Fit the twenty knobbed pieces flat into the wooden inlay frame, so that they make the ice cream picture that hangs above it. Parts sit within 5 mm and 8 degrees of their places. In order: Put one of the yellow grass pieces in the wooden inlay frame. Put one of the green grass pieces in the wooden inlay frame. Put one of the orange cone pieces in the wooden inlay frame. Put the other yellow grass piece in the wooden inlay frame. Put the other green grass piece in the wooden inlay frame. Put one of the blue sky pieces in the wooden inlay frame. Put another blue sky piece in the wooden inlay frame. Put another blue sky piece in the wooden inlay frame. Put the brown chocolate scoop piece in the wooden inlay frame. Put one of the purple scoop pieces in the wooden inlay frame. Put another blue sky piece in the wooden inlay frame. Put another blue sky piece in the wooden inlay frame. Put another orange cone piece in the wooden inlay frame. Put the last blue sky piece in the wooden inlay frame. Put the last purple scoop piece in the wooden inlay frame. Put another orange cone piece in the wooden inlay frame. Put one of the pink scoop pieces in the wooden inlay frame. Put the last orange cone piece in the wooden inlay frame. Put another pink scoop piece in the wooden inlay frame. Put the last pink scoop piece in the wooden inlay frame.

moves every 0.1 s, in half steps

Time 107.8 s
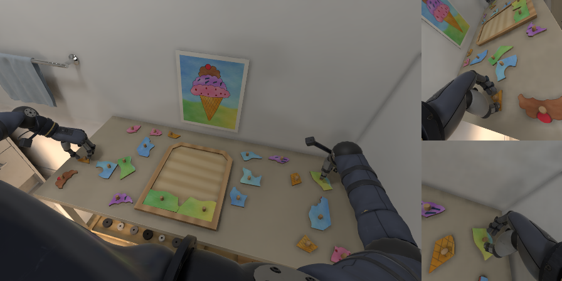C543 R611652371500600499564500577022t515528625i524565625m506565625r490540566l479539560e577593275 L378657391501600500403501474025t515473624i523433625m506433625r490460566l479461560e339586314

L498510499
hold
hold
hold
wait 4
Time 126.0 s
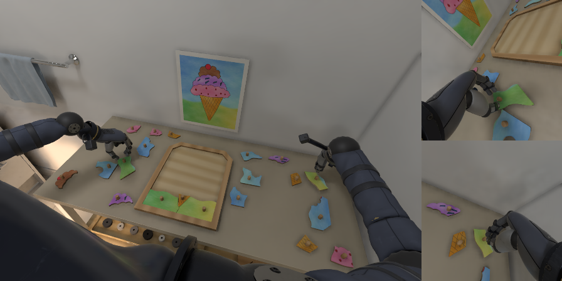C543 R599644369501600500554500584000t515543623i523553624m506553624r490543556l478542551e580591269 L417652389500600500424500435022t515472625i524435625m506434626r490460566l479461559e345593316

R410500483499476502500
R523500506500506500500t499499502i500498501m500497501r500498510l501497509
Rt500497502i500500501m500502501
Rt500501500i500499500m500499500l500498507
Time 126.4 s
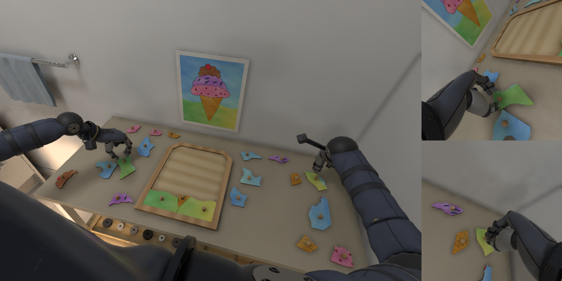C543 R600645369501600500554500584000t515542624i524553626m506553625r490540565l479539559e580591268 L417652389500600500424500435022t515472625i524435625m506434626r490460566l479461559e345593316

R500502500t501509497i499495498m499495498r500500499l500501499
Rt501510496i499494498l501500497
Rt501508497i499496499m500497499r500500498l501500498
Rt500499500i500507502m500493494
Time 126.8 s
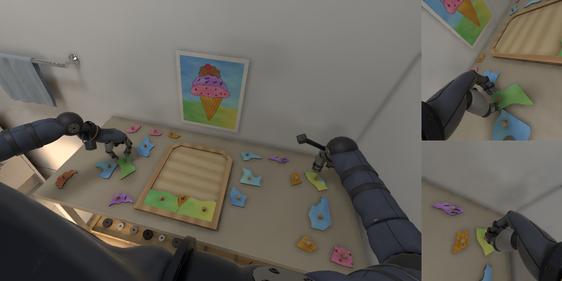C543 R600644369501600500555500584000t515544623i524552626m506551625r490540563l479539557e580591268 L417652389500600500424500435022t515472625i524435625m506434626r490460566l479461559e345593316

Rt499478504i499527504m499487480
Rt498464503i497538502m499488463r500500502l500500501
Rt498458501i492545497m500496458l500500502
Rt501465497i493527496m501504471r500500502
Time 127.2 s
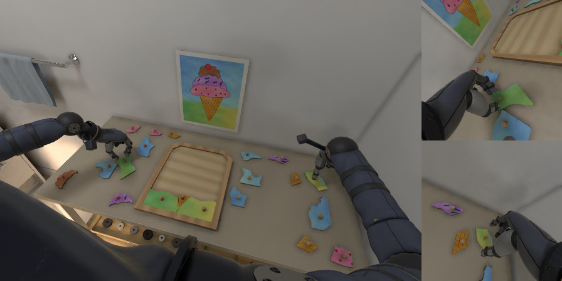C543 R600644369501600500555500584047t514506627i519596627m505540583r490540564l479539558e580591268 L417652389500600500424500435022t515472625i524435625m506434626r490460566l479461559e345593316

Rt501476496i494516496r500500502
Ri498506498m501502495l500500501
Rt500494498
hold
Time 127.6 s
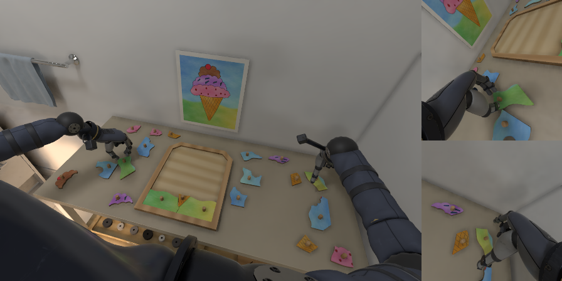C543 R600645369501600500555500584071t515489623i516605624m506543574r490540566l479539559e580591268 L417652389500600500424500435022t515472625i524435625m506434626r490460566l479461559e345593316

R502502501t500506501i499493501
R508510503500504500500t500515501i499489501
R514516504500508500500t500516501i500488501
R517518504500508500500t500512500i500487500
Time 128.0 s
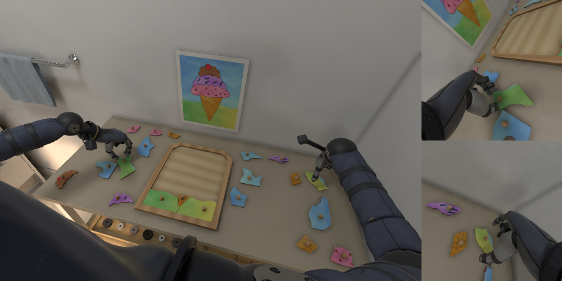C543 R602647370501600500558500582050t515503624i515593625m507543574r490540566l479539559e579592270 L417652389500600500424500435022t515472625i524435625m506434626r490460566l479461559e345593316

R517518504502508501500t500512500i500487500
R517518504502508501500t500514500i500487500
R517518504500508500500t500513500i500487500
R513514502500508500500t500511500i500488500
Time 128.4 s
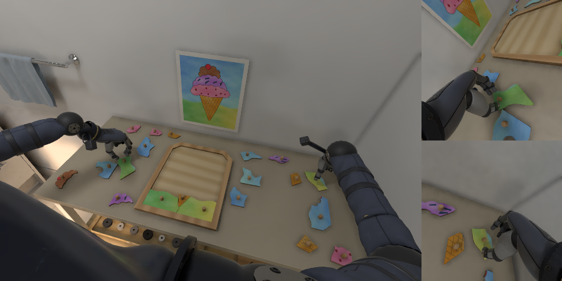C543 R606651371500600500562500578027t515518624i515577625m507543574r490540566l479539559e578593272 L417652389500600500424500435022t515472625i524435625m506434626r490460566l479461559e345593316

R509510501t500509500i500488500
Rt500508500i500495500
Rt500502500i500495500
Rt500503500i500497500
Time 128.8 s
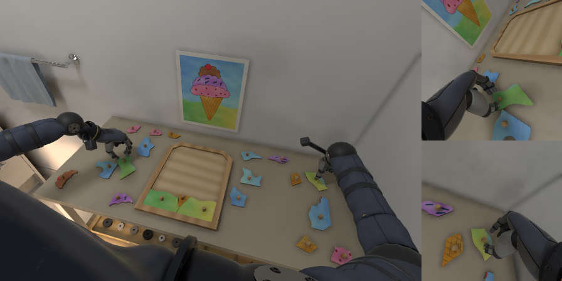C543 R606652371500600500563500577016t515525624i515568625m507543574r490540566l479539559e577594273 L417652389500600500424500435022t515472625i524435625m506434626r490460566l479461559e345593316

Rt500502499i500496499r500500499
Rt500501500i500499500r500499500
Rt500502500i500498500r500499500
Rt501506499i501495499m500500498r500500499l500500499
Rt500501500i500500501m500500499
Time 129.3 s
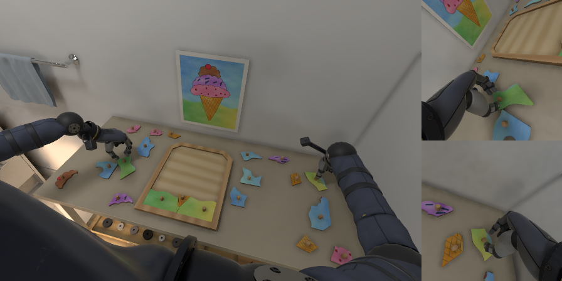C543 R606652371500600500563500577009t515530624i516563625m507543573r490540565l479539559e577594273 L417652389500600500424500435022t515472625i524435625m506434626r490460566l479461559e345593316

Ri500501500m500500501r500501500l500500501
Rr500500501l500500501
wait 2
R501512503
R501522503
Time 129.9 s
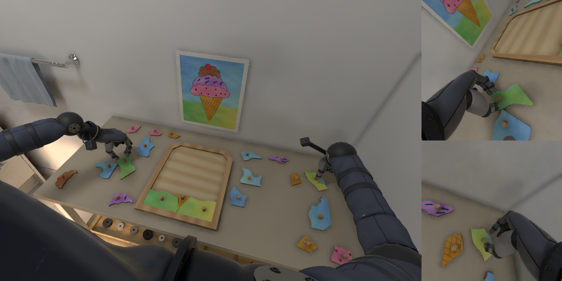C543 R607653371500600500563500577012t515528624i516566625m507543574r490540566l479539560e577594273 L417652389500600500424500435022t515472625i524435625m506434626r490460566l479461559e345593316

R499526502
R500524500
R500520500
R501512498
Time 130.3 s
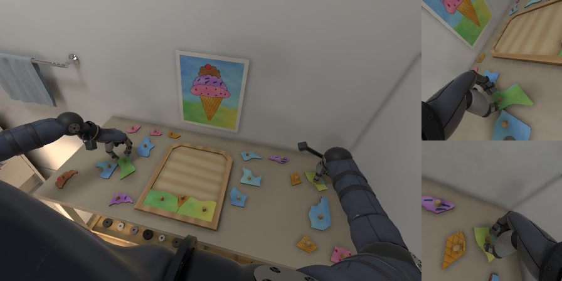C543 R607658371500600500563500577012t515528624i516566625m507543574r490540566l479539560e575596274 L417652389500600500424500435022t515472625i524435625m506434626r490460566l479461559e345593316

R500506500
hold
hold
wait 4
Rt500505500i500497500
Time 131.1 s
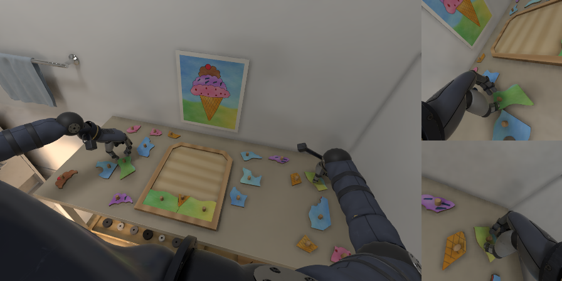C543 R607659372500600500563500577012t515528624i516566625m507543574r490540566l479539560e575596275 L417652389500600500424500435022t515472625i524435625m506434626r490460566l479461559e345593316

hold
Rt500505500i500497500
Rt500504500i500496500
Rt500504500
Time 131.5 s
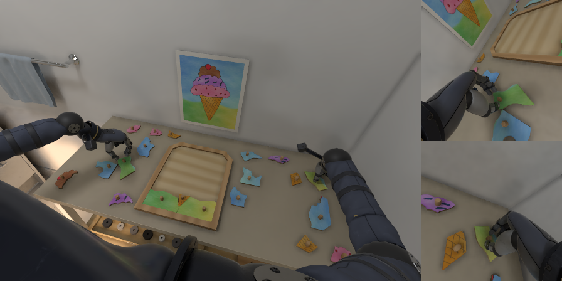C543 R607659372500600500563500577005t515533624i516562625m507543574r490540566l479539560e575596275 L417652389500600500424500435022t515472625i524435625m506434626r490460566l479461559e345593316

Rt500504500i500496500
Rt500504500i501496500
Rt500501500i500499500
Rt500507498i501494498m500500499r500500499l500500499
Rt501513495i502488495m500500497r500500497l500500497
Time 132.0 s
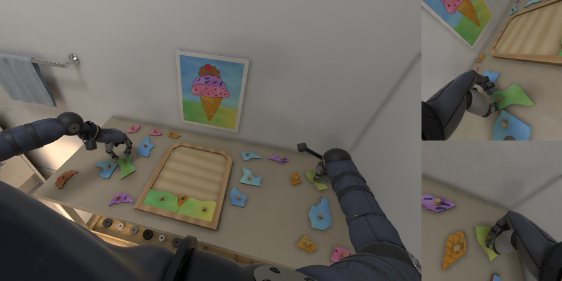C543 R607659372500600500563500577001t515536625i516560625m507543574r490540566l479539560e575596275 L417652389500600500424500435022t515472625i524435625m506434626r490460566l479461559e345593316

Rt502517494i503484494l501500497
Rm500500497r500500497
Rt502516494i502484494m500500497r500500497l501501497
Rm500500497
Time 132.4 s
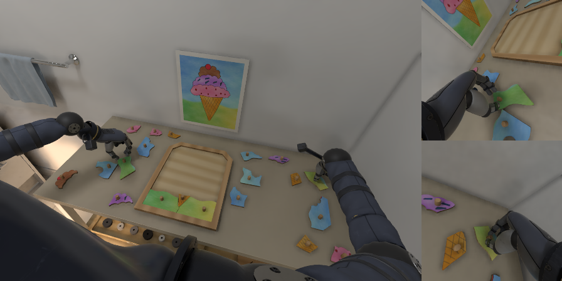C543 R607659372500600500563500577000t515537624i517558625m507543571r490540562l479539556e575596275 L417652389500600500424500435022t515472625i524435625m506434626r490460566l479461559e345593316

Rm500500497r500500497
Rm500500497r500500497l500500498
hold
Rm500500497r500501497l500500498
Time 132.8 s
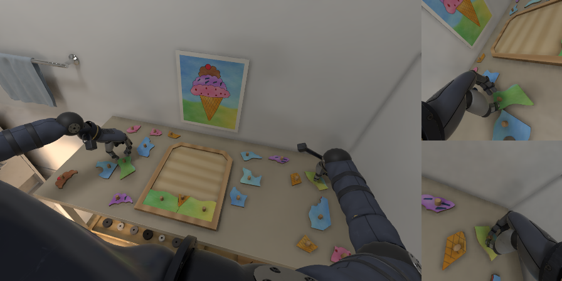C543 R607659372500600500563500577000t515537624i516558625m507544567r490540559l479540553e575596275 L417652389500600500424500435022t515472625i524435625m506434626r490460566l479461559e345593316

hold
Rm500500497l500501499
hold
Rm500501498r499501499l500501499
hold
hold
Rr500502499l500501500
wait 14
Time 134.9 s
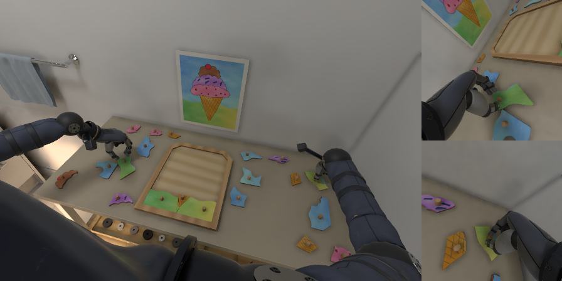C543 R607659372500600500563500577000t515537624i516558625m507545563r490543556l478542551e575596275 L417652389500600500424500435022t515472625i524435625m506434626r490460566l479461559e345593316

R500486500
R500472500
R501454498
R495442497
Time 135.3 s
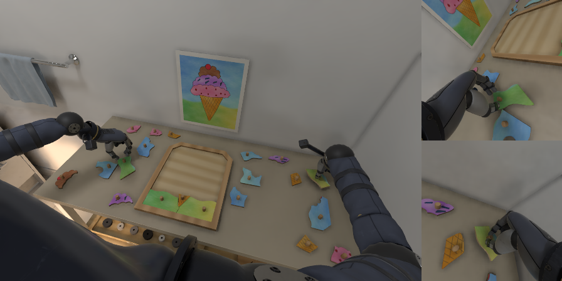C543 R607653371500600500563500577000t515537624i516558625m507545563r490543556l478542551e577594273 L417652389500600500424500435022t515472625i524435625m506434626r490460566l479461559e345593316

R468448493500492500500e520482477
R438464488500482500500e518488469
R422484484500478500500e512496467
R416494482500476500500
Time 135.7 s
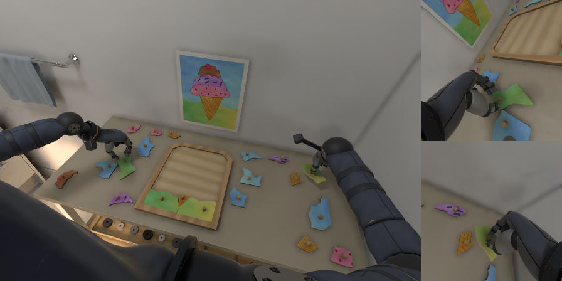C543 R595645369501600501555499584000t515537624i516558625m507545563r490543556l478542551e580592267 L417652389500600500424500435022t515472625i524435625m506434626r490460566l479461559e345593316

R413500483499476502500
R415500484499476502500
R416500482500476500500
R415500484500476500500
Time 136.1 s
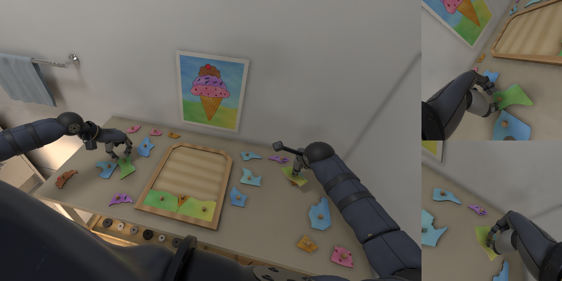C543 R576644365501600501538499592000t515537624i516558625m507545563r490543556l478542551e581593263 L417652389500600500424500435022t515472625i524435625m506434626r490460566l479461559e345593316

R413502483499476502500
R412502484501476503500
R413502485502476501500
R413500485500476500500
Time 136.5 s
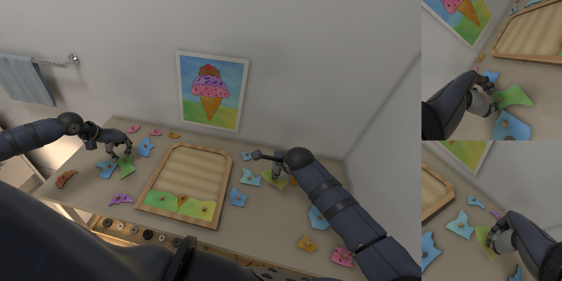C543 R557645362500600502521498598000t515537624i516558625m507545563r490543556l478542551e579596261 L417652389500600500424500435022t515472625i524435625m506434626r490460566l479461559e345593316

R415500484500476500500
R415500484499476502500
R413502485499476502500e489510512
R415500487500476500500
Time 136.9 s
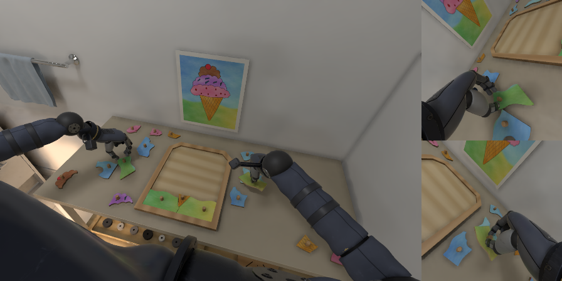C543 R538645359500600501502499600000t515537624i516558625m507545563r490543556l478542551e577598263 L417652389500600500424500435022t515472625i524435625m506434626r490460566l479461559e345593316

R416500485500476500500
R416498482500476500500
R413498483500476500500
R415498484500476500500
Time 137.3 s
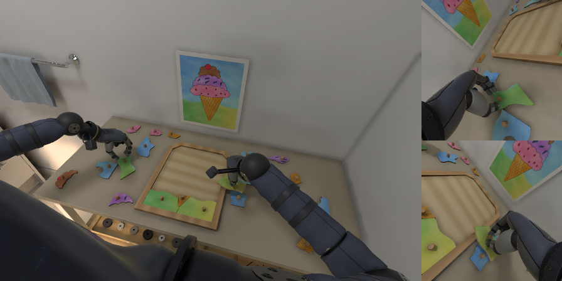C543 R519645355500600501484499599000t515538624i516558625m507545563r490543556l478542551e573602267 L417652389500600500424500435022t515472625i524435625m506434626r490460566l479461559e345593316

R415502484499476502500
R416508485502476501500
R435522490502482501500
R458536491500488500500
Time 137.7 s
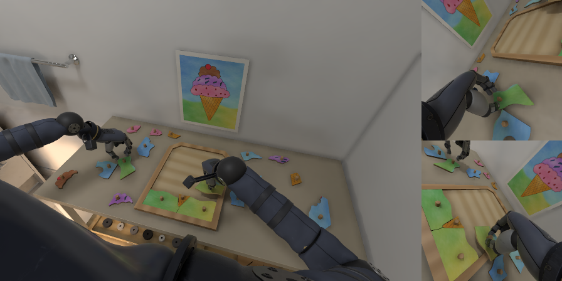C543 R501647352500600502468498595000t515538624i516558625m507545563r490543556l478542551e566607271 L417652389500600500424500435022t515472625i524435625m506434626r490460566l479461559e345593316

R480538494
R494532498
R500518500
hold
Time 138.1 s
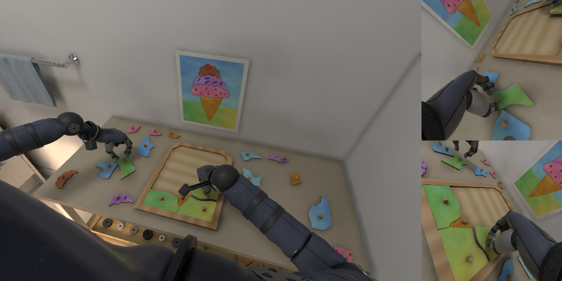C543 R499654351500600502465498594000t515538624i516558625m507545563r490543556l478542551e564610271 L417652389500600500424500435022t515472625i524435625m506434626r490460566l479461559e345593316

hold
R500500500
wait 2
Rt503515494
hold
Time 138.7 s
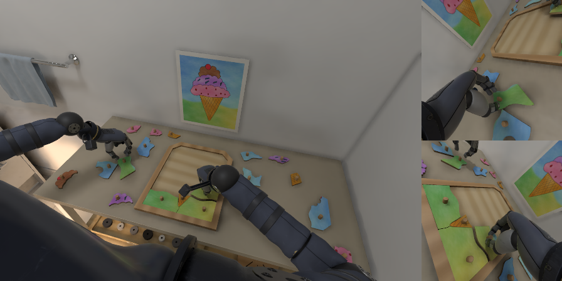C543 R499654352500600502466498594000t515537624i516558625m507545563r490543556l478542551e564610271 L417652389500600500424500435022t515472625i524435625m506434626r490460566l479461559e345593316

hold
hold
R498500499
R497502501502498501500
R497504501
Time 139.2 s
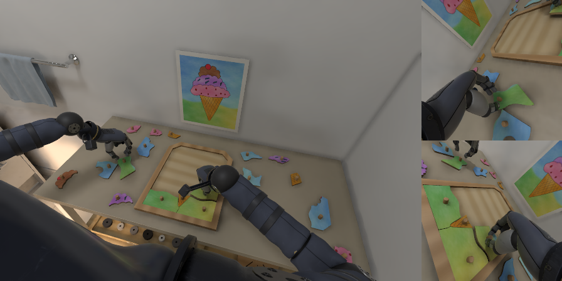C543 R498654352499600502465498594000t516537624i516558625m507545563r490543556l478542551e564610270 L417652389500600500424500435022t515472625i524435625m506434626r490460566l479461559e345593316

R500506500
R501508498
R501508498
R500506500
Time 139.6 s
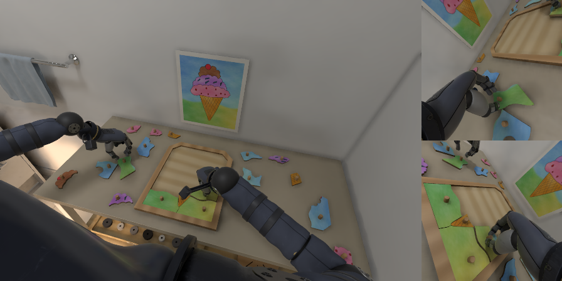C543 R498656351499600502465498594000t516537624i516558625m507545563r490543556l478542551e564610270 L417652389500600500424500435022t515472625i524435625m506434626r490460566l479461559e345593316

R500504500
hold
R500500500
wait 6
R501502498500498500500
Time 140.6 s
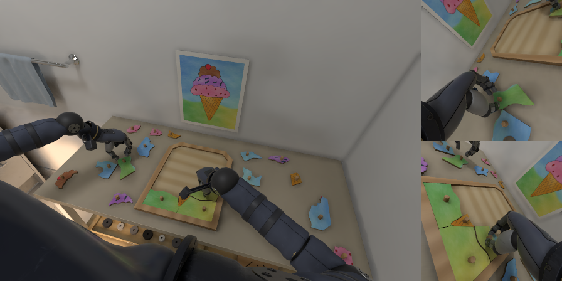C543 R498656352499600502465498594000t516537624i516558625m507545563r490543556l478542551e564610270 L417652389500600500424500435022t515472625i524435625m506434626r490460566l479461559e345593316

R501502498500496500500
R501502498500496500500
hold
hold
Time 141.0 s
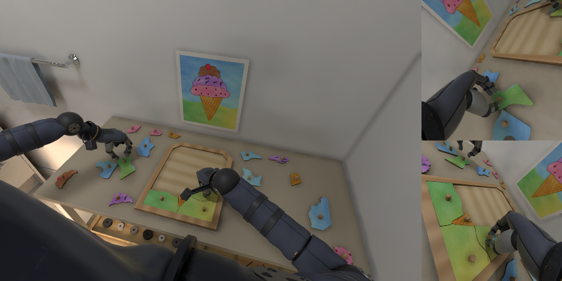C543 R499657351499600502463498593000t516537624i516558625m507545563r490543556l478542551e564610270 L417652389500600500424500435022t515472625i524435625m506434626r490460566l479461559e345593316

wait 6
Rt501508498i501492498
Rt499500500i500499500
Rt500498500i500501500
Rt500498500i500503500
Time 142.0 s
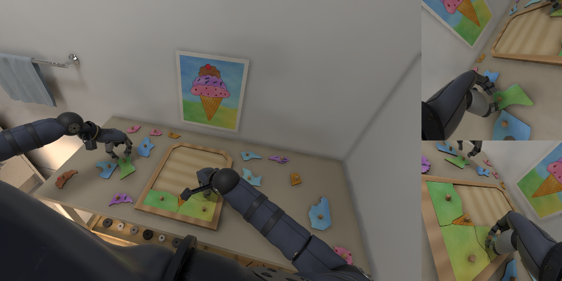C543 R498657351499600502463497593002t515535624i516560625m507545563r490543556l478542551e564610270 L417652389500600500424500435022t515472625i524435625m506434626r490460566l479461559e345593316

Rt501497500i500504500
Rt501497500i500504500
Rt500497500i499501500
hold
Rt500498500m500500501r500499501l500500501
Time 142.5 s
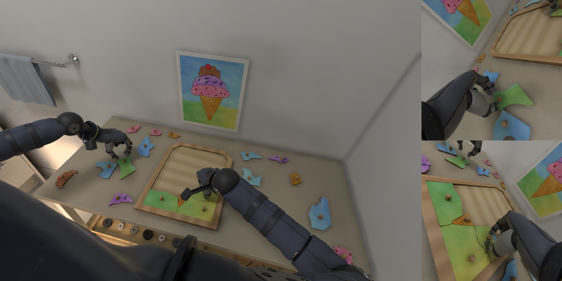C543 R499657351499600502463498593008t516531624i515563625m507545563r490543556l478542551e564610270 L417652389500600500424500435022t515472625i524435625m506434626r490460566l479461559e345593316

hold
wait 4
R500486500
R501470498e511488509
R507456497500504500500t499499500i500501500m500501503r500499504l501498503
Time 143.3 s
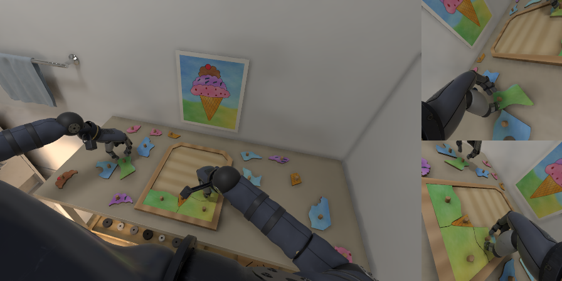C543 R498654351499600502463497593008t516530624i515563625m507545564r490542557l478542552e565609271 L417652389500600500424500435022t515472625i524435625m506434626r490460566l479461559e345593316

R514450497500508500500m499500505l500499502
R532462495500520500500t499498500i500501500m499499504l501498505
R550482490500530500500i500501500m499499507r500498504
R557494487499534502500l501499504
